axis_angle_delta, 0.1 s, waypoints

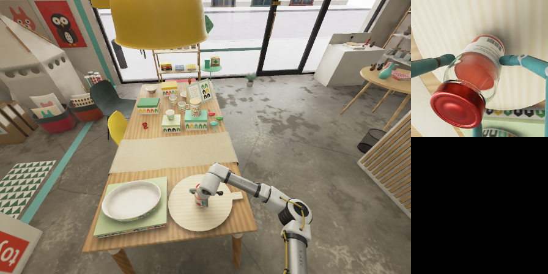R 648 -39 849, 33 13 -94, -68 72 -13, 75, tips 0 -49 199, 37 20 198, -37 16 199. Base. Head -7 43. Camera 185 -16 1768, 72 -9 -69, -12 -99 0

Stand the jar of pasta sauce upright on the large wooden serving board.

position: 0.0 -0.1 0.1; rotation: -0.01 -0.99 -0.11 0.7; gripper: 7.7; thumb: 0.0 -0.1 0.0; index: 0.3 0.1 0.0; middle: 0.0 0.1 -0.1
base: 0.0 0.0 0.0
head: 0.2 0.1
